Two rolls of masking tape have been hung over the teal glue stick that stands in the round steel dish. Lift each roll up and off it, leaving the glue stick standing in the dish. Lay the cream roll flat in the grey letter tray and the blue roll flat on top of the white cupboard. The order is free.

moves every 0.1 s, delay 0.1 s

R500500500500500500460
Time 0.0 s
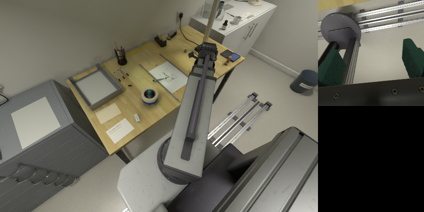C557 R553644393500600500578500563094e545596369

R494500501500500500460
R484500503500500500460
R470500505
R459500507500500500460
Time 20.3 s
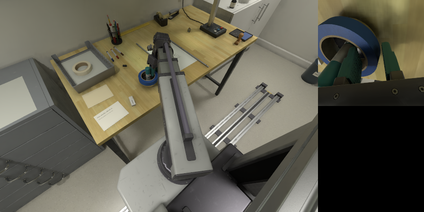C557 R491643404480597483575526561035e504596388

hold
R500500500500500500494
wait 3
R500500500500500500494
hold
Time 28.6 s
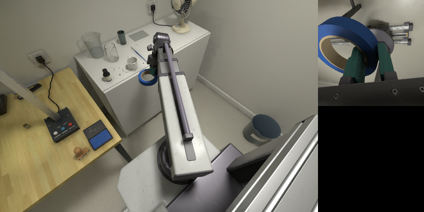C557 R491643404480597483575526561024e504596388

B501469500
B501472500
B501477499
B500480500
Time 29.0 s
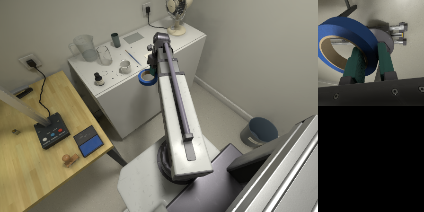C557 R491643404480597483575526561024e504596388

B500484500
B501488500
B501492500
hold
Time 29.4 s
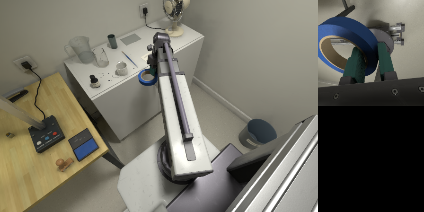C557 R491643404480597483575526561024e504596387

hold
hold
hold
hold
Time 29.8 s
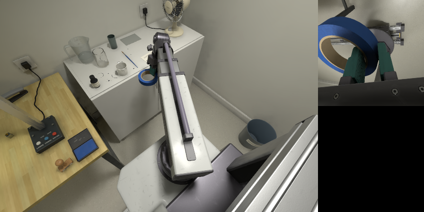C557 R491643404480597483575526561024e504596388

R497500510500503500500
R494500522500507500500
R491500537500511500500
R490500546500514500500
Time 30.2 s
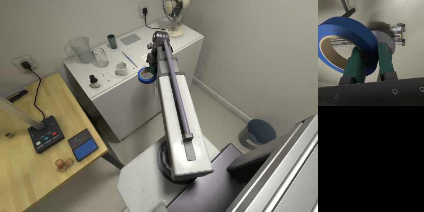C557 R489643411479597485580526555024e502596394

R488500552500516500500
R487500555500517500500
R487500557500517500500
R488500558500517501500
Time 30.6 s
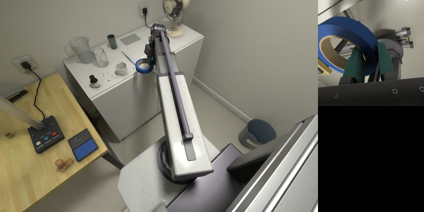C557 R484643432477597489590526536024e499596412

R488500557501517501500
R488500557501517500500
R488500557500517500500
R489500557500517500500
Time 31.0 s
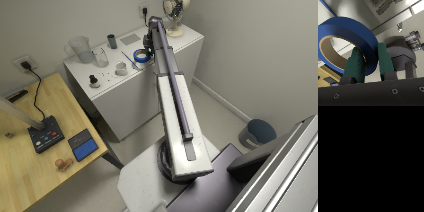C557 R480643453475597495595526515024e495596431

R490500558500518501500
R490500558501518500500
R491500559501518500500
R491500557501517500500
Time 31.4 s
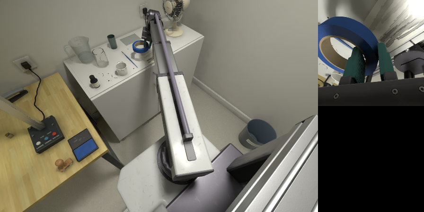C557 R476643475475597501596525493024e492596450

R492499552500516500500
R493500546500514500500
R495500535501510500500
R497500525501507501500
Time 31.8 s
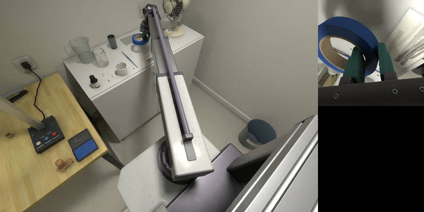C557 R473643493475597505594525475024e489596466

R499499514501504501500
R500499506500502500500
hold
hold
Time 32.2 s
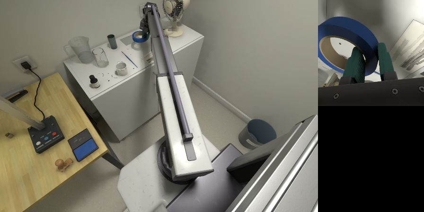C557 R473643497475597507593526472024e488596469

hold
R500502500
R500508500e500509499
R500517500e500517499
R500526500e499523499
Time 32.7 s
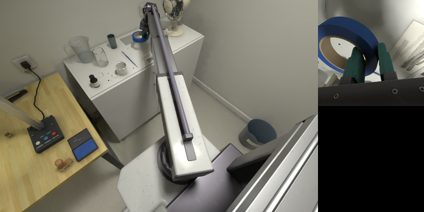C557 R473643497475597506593525472024e488596469

R500532500e498526500
R500532500e499526500
R500531500e499525500
R500530499e500525499
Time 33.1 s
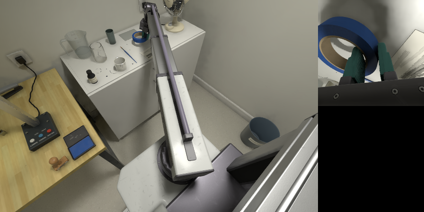C557 R473643497476597506593524472024e488596469

R500526500e502525499
R500517500e502518499
Re502509499
hold
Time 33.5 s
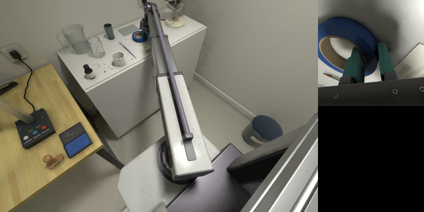C557 R472642497475597507593526472024e488596469

hold
hold
R500501500500500500521
hold
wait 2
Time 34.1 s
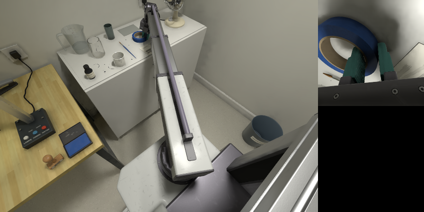C557 R473643496475597507593526472030e488596469

hold
hold
hold
hold
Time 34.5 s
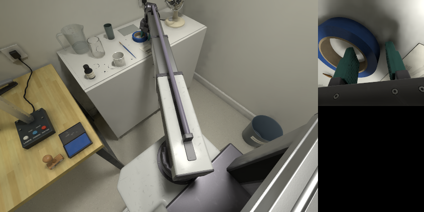C557 R473643496475597507593526472045e488596469

R500499500
R500495500e500495500
R500487500e500487500
R500478500e500480500
R500471500e501475500
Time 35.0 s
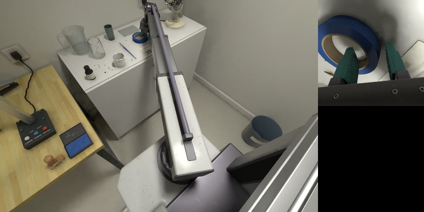C557 R473643496475597507593526472045e488596468

R500468500e502474499
R500467500e502474499
R500469500e501475500
R500469500e500475500
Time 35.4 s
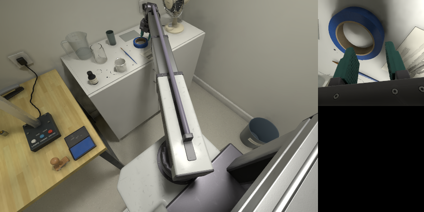C557 R473643496474596507592527472045e489596468

R500470500e500475500
R500474500e499474500
R500482500e498482500
hold
